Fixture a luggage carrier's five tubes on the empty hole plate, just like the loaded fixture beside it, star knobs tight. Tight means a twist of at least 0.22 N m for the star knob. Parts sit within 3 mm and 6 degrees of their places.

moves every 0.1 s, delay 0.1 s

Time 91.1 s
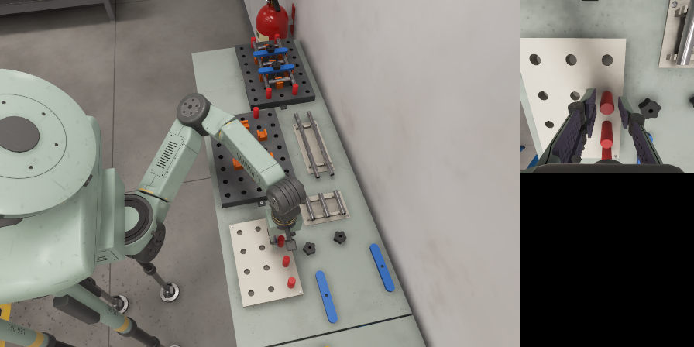C557 R515737347500600500598500520031e458686417

hold
hold
hold
hold
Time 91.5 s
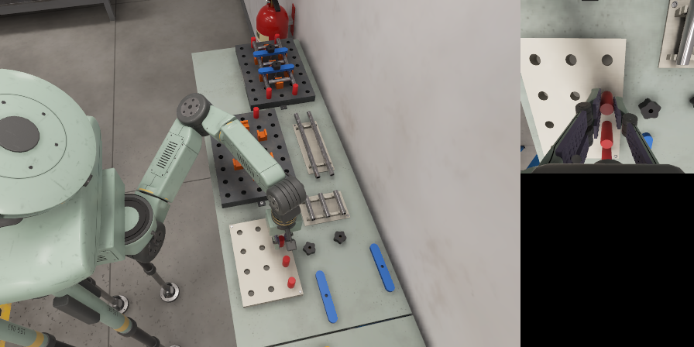C557 R515737347500600500598500520018e458686417

hold
hold
hold
R500494499
R500486500
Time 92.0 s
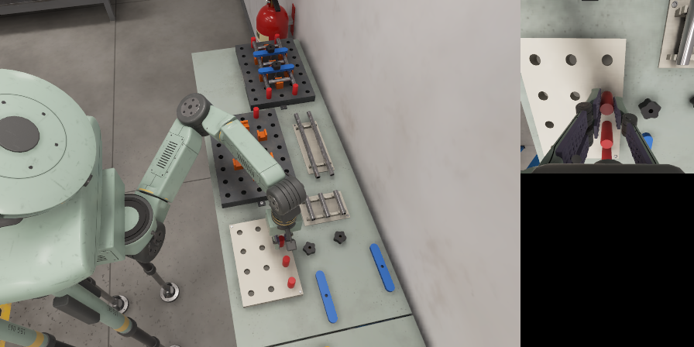C557 R515737347500600500598500520018e458685417

R500477501
R498471505
R494470516
R489472529
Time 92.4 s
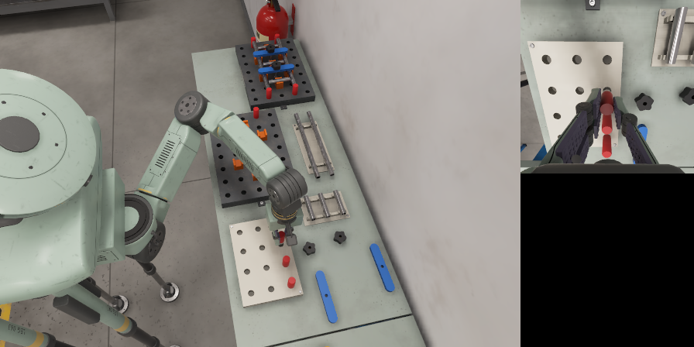C557 R515728347500600500598500520018e457682416

R486477539
R484483545
R482488548e462506513
R481490550e454496508
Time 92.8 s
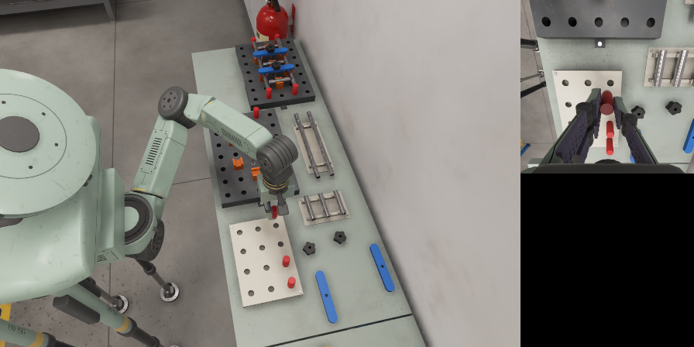C557 R509717363501600500598500520018e444683421

R482492549e455497506
R482493550e457497503
R482496550e459496500
R481497550e462499499
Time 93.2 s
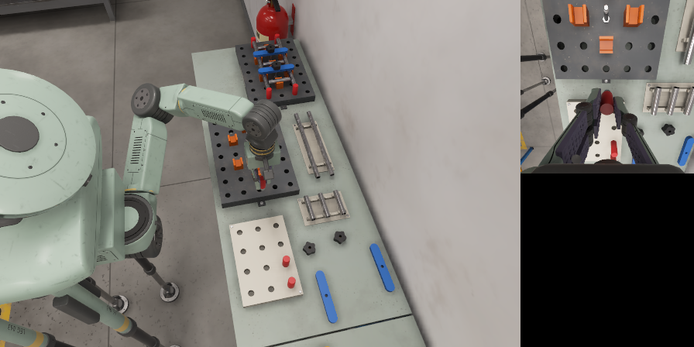C557 R501714385500600499598500520018e425683424

R481498550e464496496
R482499550e468498496
R482500550e475505498
R481501550e476502496
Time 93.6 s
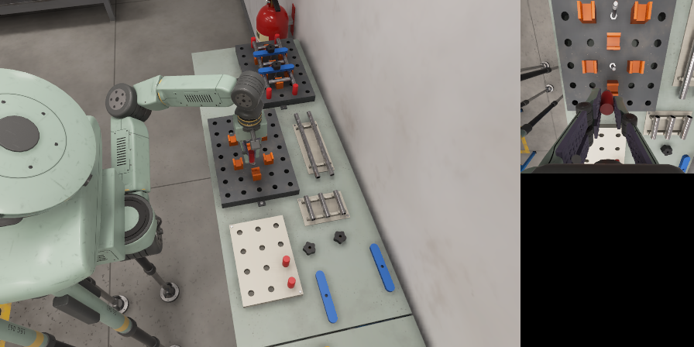C557 R492713410500600500598500520018e406683423

R481503551e477497494
R482503549e483500496
R482505549e488507500
R482508549e490507500
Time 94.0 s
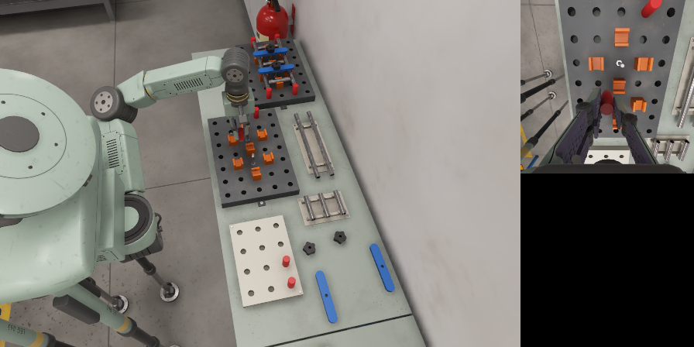C557 R484714432500600499598500520018e398684422

R483510548e490498496
R484511546e493498497
R486513540e496505501
R488517534e498510503
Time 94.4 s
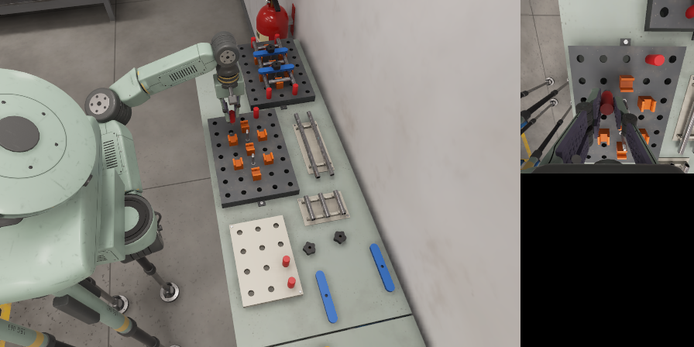C557 R477718450500600499598500520018e396684421

R492518523
R496518514
R499514506
R500512502
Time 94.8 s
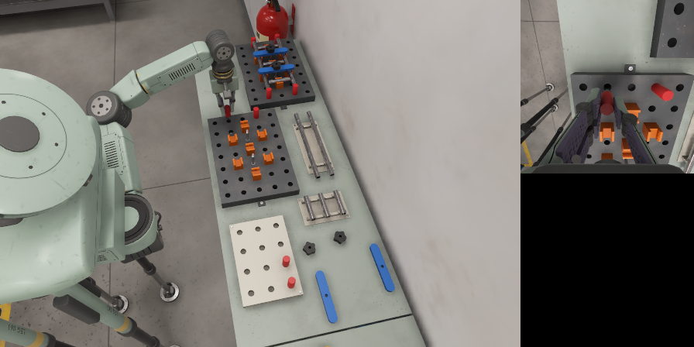C557 R473725461500600500598500520018e395688422

hold
hold
R500499499
R500500499
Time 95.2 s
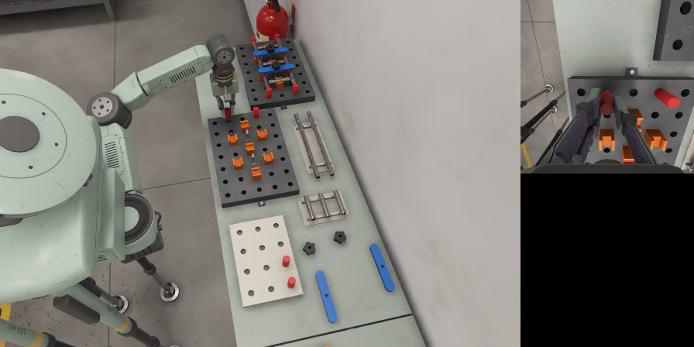C557 R472729462500600500598500520018e394690423

hold
R501501500
R501502500
R500504500
